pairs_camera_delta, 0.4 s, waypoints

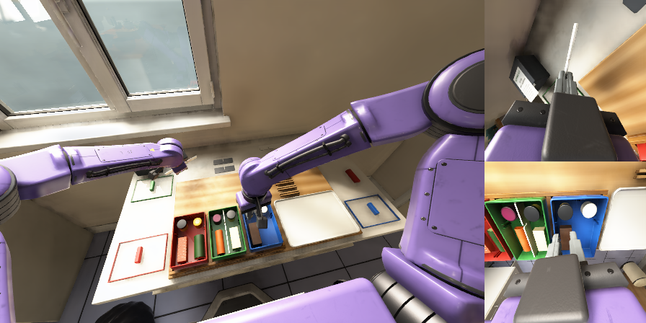R 34 175 547, 1 68 73, 94 -26 23, 20. L -278 17 707, -23 21 95, 56 83 -5, 2. Base. Camera 636, 0 -68 -73

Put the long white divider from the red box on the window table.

R: position x=-88 y=+32 z=-31 rotation rx=-0.5 ry=+5.0 rz=+6.5 | L: position x=-40 y=-59 z=+114 rotation rx=+8.2 ry=+7.7 rz=+25.1 grip=-2 | base forward=+0 left=+0 turn_left=+0.0
